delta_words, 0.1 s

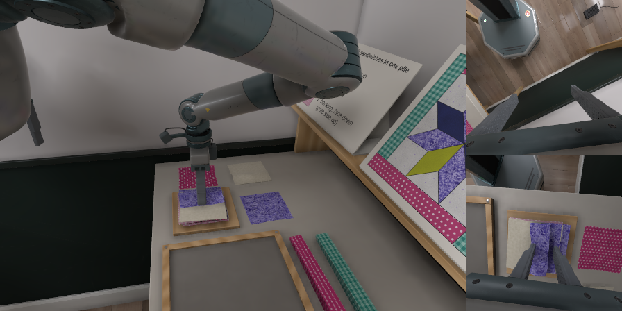R -86 550 706, 0 100 -3, -12 3 99, 42. L -604 405 767, 0 100 0, -99 0 15, 128. Base. Camera 598, 1 51 86, 100 -1 0

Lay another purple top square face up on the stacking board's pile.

R down 1 near 3 close 2 L right 0 B500500500
